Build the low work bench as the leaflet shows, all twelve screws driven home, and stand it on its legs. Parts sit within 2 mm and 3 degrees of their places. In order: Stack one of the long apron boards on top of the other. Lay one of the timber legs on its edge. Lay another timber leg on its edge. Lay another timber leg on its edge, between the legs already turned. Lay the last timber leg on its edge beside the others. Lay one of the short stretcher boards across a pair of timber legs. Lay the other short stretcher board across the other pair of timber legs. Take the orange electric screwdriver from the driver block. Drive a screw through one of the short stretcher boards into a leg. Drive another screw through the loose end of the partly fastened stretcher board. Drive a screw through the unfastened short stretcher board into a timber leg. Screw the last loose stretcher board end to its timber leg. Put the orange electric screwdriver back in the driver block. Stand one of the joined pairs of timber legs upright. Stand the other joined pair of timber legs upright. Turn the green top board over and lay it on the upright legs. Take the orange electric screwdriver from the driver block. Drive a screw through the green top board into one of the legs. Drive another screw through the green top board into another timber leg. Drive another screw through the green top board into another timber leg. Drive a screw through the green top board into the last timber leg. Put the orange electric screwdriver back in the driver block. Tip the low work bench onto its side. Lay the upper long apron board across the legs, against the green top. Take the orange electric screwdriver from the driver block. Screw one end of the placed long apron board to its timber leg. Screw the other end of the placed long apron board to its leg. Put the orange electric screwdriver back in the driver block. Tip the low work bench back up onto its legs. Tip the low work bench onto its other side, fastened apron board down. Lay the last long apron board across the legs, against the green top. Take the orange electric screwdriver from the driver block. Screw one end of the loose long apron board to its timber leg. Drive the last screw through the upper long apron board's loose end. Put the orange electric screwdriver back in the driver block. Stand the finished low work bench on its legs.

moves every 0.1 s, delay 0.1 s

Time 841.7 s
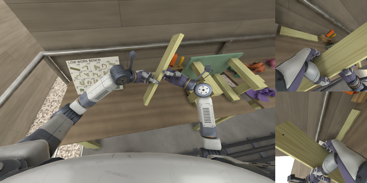C552 R534579351405470512497544590082t515500625i521597625m504597625r487598622l472593608e584627251 L524592345593535487504455411085t515503624i521404625m504403625r487404621l473409609e415603293 E500552

Lt502448494i499526502m500513500r501507501
Lt503442489i499530500m500516499r500509501
Lt504442488i499531499m500517499l499497499
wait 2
R500500499t501529499i500483501m500490500r500496500
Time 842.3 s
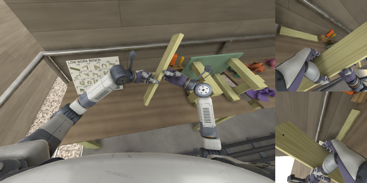C552 R534579351405470512497544590082t515500625i521597625m504598625r487598622l472593608e584627251 L524592345593535487504455411082t515501625i521404625m504403625r487403621l473408608e415603293 E500552

Rt499500500i500499500m500499500r500500501
Rt500498500i500502500m500502500r500502500l500502499
Rt500496500i500503500m500504500r500504500l500504498
Rt501491498i500507499m500507500r500508500l500511495
Rt500491498i501506499m501507500r501507500l499511494
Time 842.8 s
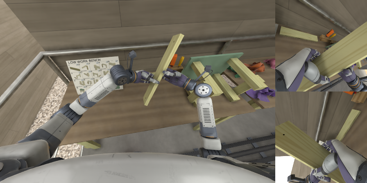C552 R534579351405469512497544590088t515498625i520601625m503600625r487600622l472594607e584627251 L524592345593535487504455411082t515501625i520404625m504403625r487403621l473408608e415603293 E500552

Rm501504500r501503500l499507496
R500500500t500497500i501500500m500501500l500502499 Lt502444488i500533499m501518499
Ri500499501m500499500
Rl500499501
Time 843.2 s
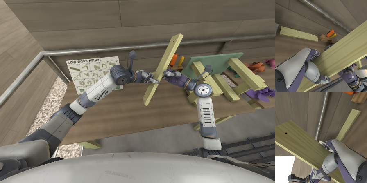C552 R534579351405469512497544590096t515488623i521607624m504607625r487607622l472606601e584627251 L524592346593535487504455411082t516500625i520403625m503403625r487403621l473408608e415603293 E500552

hold
Ri500499500
hold
Lt501444488
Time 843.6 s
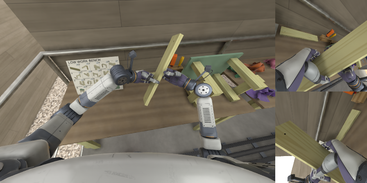C552 R534579351405470512497544590096t515488623i521605625m504607625r487607622l472605602e584627251 L524592345593535487504455411082t515500625i520403625m503403625r487403621l473408608e415603293 E500552

hold
Ri499503499
R502500499
R505502499i499504499
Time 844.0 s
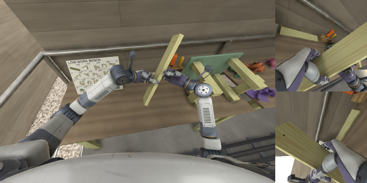C552 R534579351405470512497544590096t515488623i521604625m504607625r487607622l472605602e584627251 L524592345593535487504455411082t514500624i520404625m504403625r487403621l473408608e415603293 E500552

R513505498i500501500
R521507496
R531509495
R541511495
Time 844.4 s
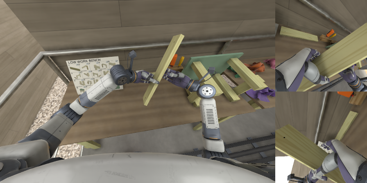C552 R540581350405469512497544590096t515488623i521606624m504607625r487607622l472605602e586626249 L524592345593535487504455411082t514500624i520404625m504403625r487403621l473408608e415603293 E500552

R546512494500500499500
R547512493501499497500
R541511493502498493500
R531509492504496489500
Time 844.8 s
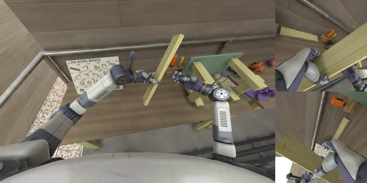C552 R558586348405472511497544590096t515488623i521606624m504607625r487607622l472605602e593624244 L524592345593535487504455411082t514500624i520404625m504403625r487403621l473408608e415603293 E500552

R520505492505495484500 L499499500501501501500
R511501492507493480500 L499499501501501504500
R505498492507492477500 L498498502502501508500t504444489
R503497492507492476500 L498498502503502513500
